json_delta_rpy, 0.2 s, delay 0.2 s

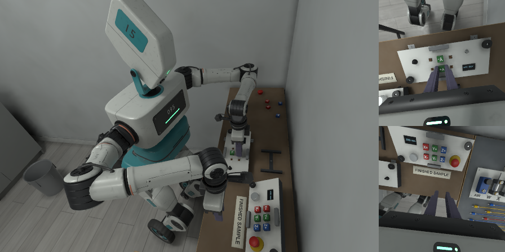R 468 -230 169, 0 0 -100, 32 -95 0, 23. L 384 120 54, 1 0 -100, -31 95 0, 19. Base. Camera 664 -516 868, -48 57 -67, 84 53 -16

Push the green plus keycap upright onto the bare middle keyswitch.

{"left": {"position": {"x": 0.3, "y": -0.5, "z": -3.0}, "grip": 0.07}}
